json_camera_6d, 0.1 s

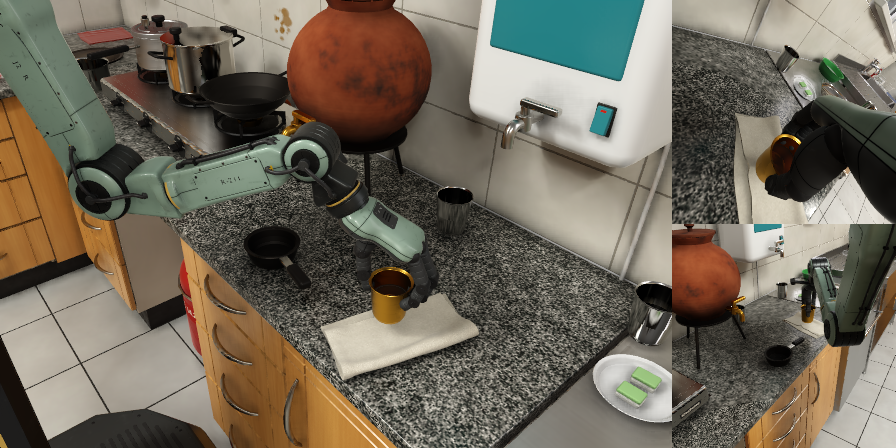R 90 99 911, 0 83 55, 96 15 -23, 54, tips 19 18 149, 27 90 150, 5 92 150, -16 85 145. Camera 679, 0 -83 -55
{"arm": {"position": [0.090, 0.099, 0.911], "rotation": [0.273, -0.530, 0.803, 0.962, 0.151, -0.227], "gripper": 0.054, "thumb": [0.019, 0.018, 0.149], "index": [0.027, 0.090, 0.150], "middle": [0.005, 0.092, 0.150], "ring": [-0.016, 0.085, 0.145]}}

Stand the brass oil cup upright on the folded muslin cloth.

{"arm": {"position": [0.096, 0.106, 0.910], "rotation": [0.273, -0.530, 0.803, 0.962, 0.150, -0.228], "gripper": 0.039, "thumb": [0.020, 0.038, 0.146], "index": [0.027, 0.078, 0.148], "middle": [0.005, 0.084, 0.149], "ring": [-0.016, 0.085, 0.145]}}
